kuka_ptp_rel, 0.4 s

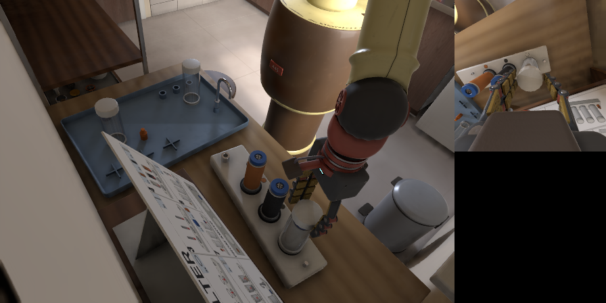R joints -42 38 28 69 0 45 -118, 538 467 196, 0 0 -100, 34 94 0, 66. Torso joints 379. Base. Camera 873 583 720, -42 -48 -77, -81 58 8

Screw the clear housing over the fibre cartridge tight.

PTP_REL {A1 0.08, A2 -0.05, A3 0.09, A4 0.00, A5 0.30, A6 -0.18, A7 -42.24}
